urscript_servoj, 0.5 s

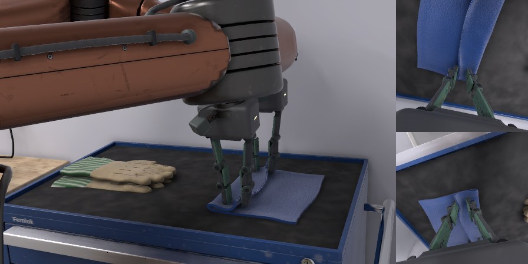R joints 94 18 -82 60 -86 76 -163, 600 130 992, 10 9 -99, -69 72 0, 25. L joints 95 45 -98 65 109 -75 79, 733 262 991, 0 0 -100, -69 72 0, 24. Torso joints 441. Camera 219 -660 1345, 35 90 -26, 92 -38 -5
servoj([1.6442, 0.3201, -1.4254, 1.0555, -1.5052, 1.3235, -2.8481]) # right
rq_move(209) # right
servoj([1.6561, 0.7892, -1.7148, 1.1423, 1.9050, -1.3011, 1.3730]) # left
rq_move(210) # left
set_torso([0.441])

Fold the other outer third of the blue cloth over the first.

servoj([1.6604, 0.3536, -1.4099, 1.0475, -1.4872, 1.3471, -2.8814]) # right
rq_move(163) # right
servoj([1.6752, 0.7390, -1.6897, 1.0553, 1.9167, -1.3524, 1.3483]) # left
rq_move(164) # left
